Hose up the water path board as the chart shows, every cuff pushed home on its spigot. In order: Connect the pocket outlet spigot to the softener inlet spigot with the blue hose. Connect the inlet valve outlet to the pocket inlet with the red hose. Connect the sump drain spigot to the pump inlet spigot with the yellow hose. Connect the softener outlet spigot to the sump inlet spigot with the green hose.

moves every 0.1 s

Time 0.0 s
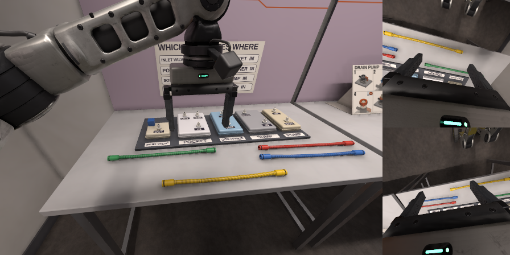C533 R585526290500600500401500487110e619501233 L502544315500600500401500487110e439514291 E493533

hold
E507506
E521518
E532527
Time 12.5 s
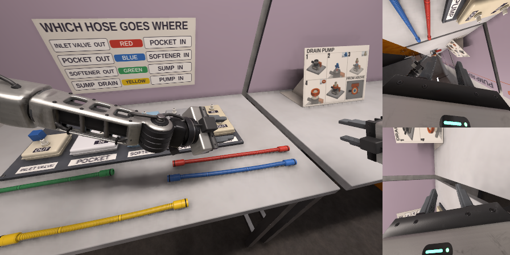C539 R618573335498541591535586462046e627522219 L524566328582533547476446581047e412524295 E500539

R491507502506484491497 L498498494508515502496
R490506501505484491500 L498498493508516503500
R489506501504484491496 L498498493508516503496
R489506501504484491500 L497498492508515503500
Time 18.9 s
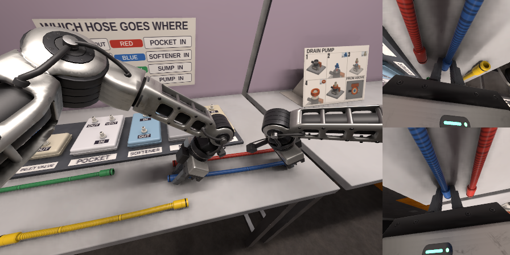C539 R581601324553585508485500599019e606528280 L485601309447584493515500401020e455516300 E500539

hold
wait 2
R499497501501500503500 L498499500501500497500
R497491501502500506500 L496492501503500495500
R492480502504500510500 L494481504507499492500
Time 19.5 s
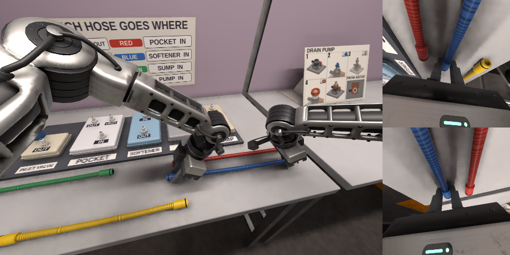C539 R580599324548587510485497599019e608528278 L484599309451587495515503401020e452514299 E500539

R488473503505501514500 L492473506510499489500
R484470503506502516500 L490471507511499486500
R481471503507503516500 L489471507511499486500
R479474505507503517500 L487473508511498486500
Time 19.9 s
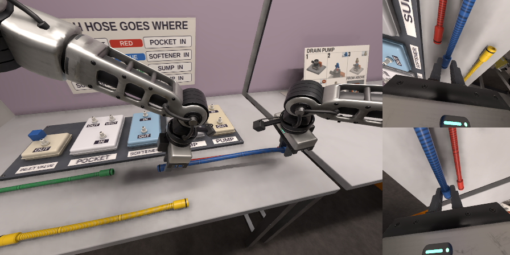C539 R573586326527595518491484598019e613524272 L479587312470595510518516403012e436502296 E500539

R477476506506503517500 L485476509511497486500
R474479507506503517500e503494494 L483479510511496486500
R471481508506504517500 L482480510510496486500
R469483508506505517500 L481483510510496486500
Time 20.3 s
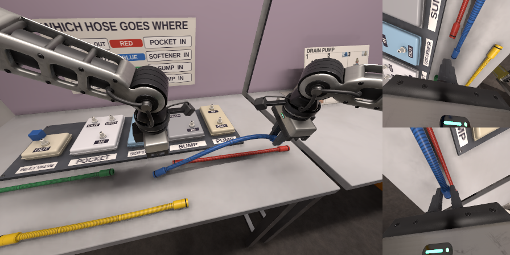C539 R561577329503597526501474597019e615522269 L472577316490596524528526408000e416496288 E500539

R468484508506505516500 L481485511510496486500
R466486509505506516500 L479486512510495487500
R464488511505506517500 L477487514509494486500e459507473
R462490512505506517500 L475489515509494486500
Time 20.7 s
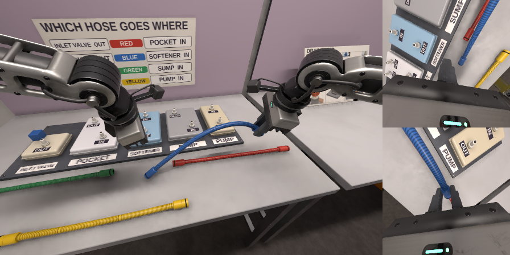C539 R548572332485593533515469594019e614523271 L464572321505593536540532414000e398498277 E500539

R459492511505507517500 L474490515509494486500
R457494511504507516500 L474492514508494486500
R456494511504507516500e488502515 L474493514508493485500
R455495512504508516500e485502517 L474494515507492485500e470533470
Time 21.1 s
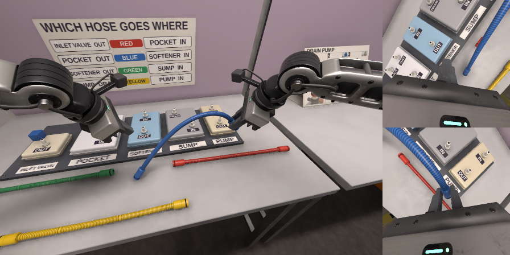C539 R530569337468585541532469590019e609524277 L453568327520585549555532422000e382507263 E500539

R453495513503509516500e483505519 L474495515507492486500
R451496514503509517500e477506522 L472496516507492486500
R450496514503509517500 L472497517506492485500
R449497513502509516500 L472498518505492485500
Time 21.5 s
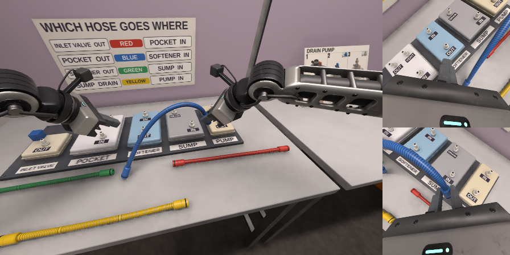C539 R506567344453573550552477582019e600526286 L440567335533572561571524434000e373519251 E500539

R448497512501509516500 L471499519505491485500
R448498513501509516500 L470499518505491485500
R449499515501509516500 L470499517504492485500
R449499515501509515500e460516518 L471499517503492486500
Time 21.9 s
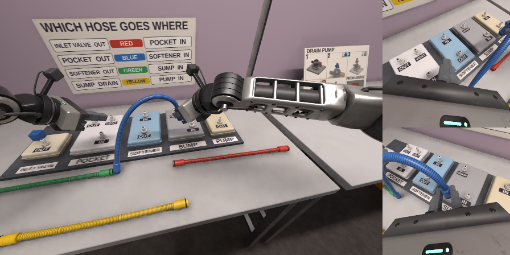C539 R487566349445562556565489575019e585533295 L429566342539562569582512443000e370526243 E500539

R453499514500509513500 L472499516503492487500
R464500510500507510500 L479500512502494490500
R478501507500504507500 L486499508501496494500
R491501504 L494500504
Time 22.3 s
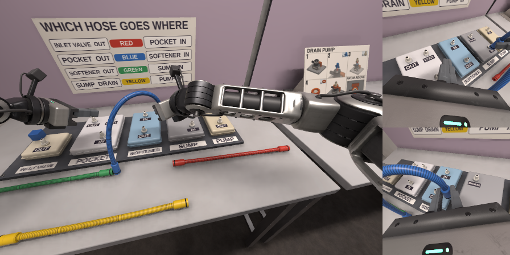C539 R470566353442553562573500568019e572539300 L419566347541554574588500452000e369528241 E500539

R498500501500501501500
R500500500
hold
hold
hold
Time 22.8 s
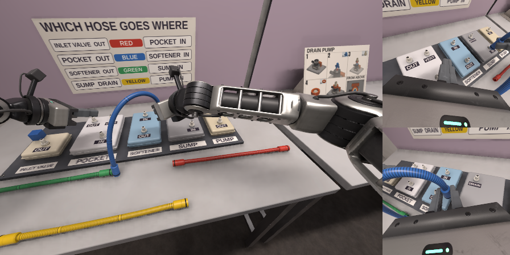C539 R470566353442553562573500568019e571539300 L419566348541554574588500452000e369528241 E500539

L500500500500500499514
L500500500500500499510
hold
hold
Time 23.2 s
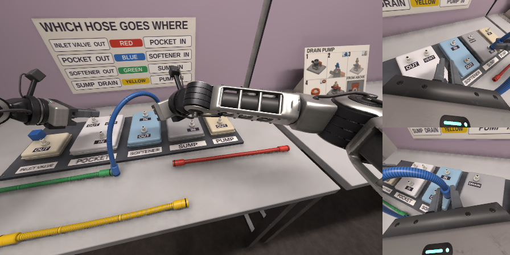C539 R470566353442553562573500568019e571539300 L419566348541553574588500452010e369529241 E500539

R500496500 L498499498500500500517
R500491499500499499500 L495497496
R499484497500498497500 L490493492500500500527
R500478494500497495500 L486489489
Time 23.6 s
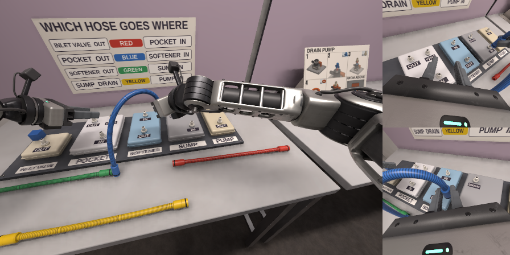C539 R470563353443554561573499569019e571536300 L416564346541553574588500452043e368530238 E500539

R501470491500497494500 L482485486500500501507
R504462490500496493500 L478481483
R508460488500495492500e503466497 L479481481500501501500
R513464486500495492500e507469495 L484485481499502502500
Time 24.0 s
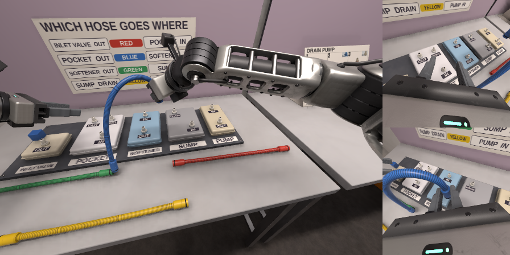C539 R472548349445560558568491573019e572524300 L408557339541554574587501451050e368534229 E500539

R520471486500495492500e513477493 L494490483499502504500
R527480486500496493500e520485491 L505496486498503506500
R535488485499496494500e530489487 L517501489497504508496
R544494485499496494500e536496484 L528506492496505509500
